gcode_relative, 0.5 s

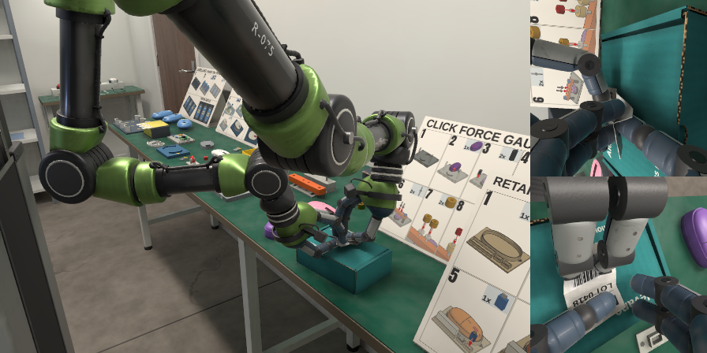R 488 170 73, -36 41 -84, -4 89 45, 12, tips 0 -11 142, 12 18 147, -12 18 147. L 449 144 79, 83 15 -53, -52 -10 -85, 0, tips 0 6 145, 12 -3 147, -12 -6 147. Base. Camera 80 -532 505, 29 89 -35, 94 -33 -5

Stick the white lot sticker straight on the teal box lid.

T1 G91 G1 X0.0 Y0.0 Z0.0 A0.0 B0.0 C0.0 S38.3
T1 M100 (thumb) 0.0 -8.5 1.7
T2 G91 G1 X0.0 Y0.0 Z0.0 A0.0 B0.0 C0.0 S4.8
T2 M100 (thumb) 0.0 9.3 1.4
T2 M100 (index) 0.0 -10.4 1.4
T2 M100 (middle) 0.0 -8.9 1.0
